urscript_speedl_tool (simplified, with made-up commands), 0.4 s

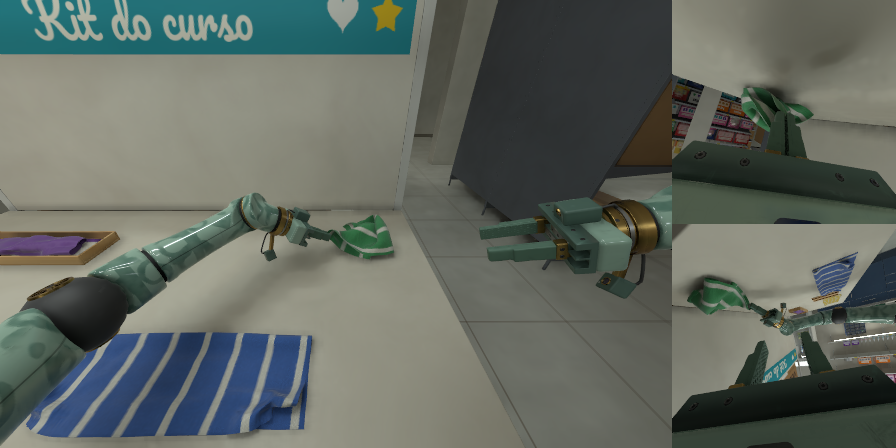R 243 209 285, -88 37 28, -30 1 -95, 47. L -30 354 514, 76 54 36, -46 6 88, 2. Base. Head 0 32. Camera 1211, 0 52 85, 100 0 0

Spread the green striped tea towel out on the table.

right: speedl(in_tool([0.000, 0.000, 0.000, 0.00, 0.00, 0.00]), a=5)
right: rq_move(146)
left: speedl(in_tool([-0.068, -0.020, -0.044, 0.01, 0.03, -0.27]), a=5)
left: rq_move(254)
set_base([0.000, 0.000, 0.000])
set_head([0.00, 0.00])
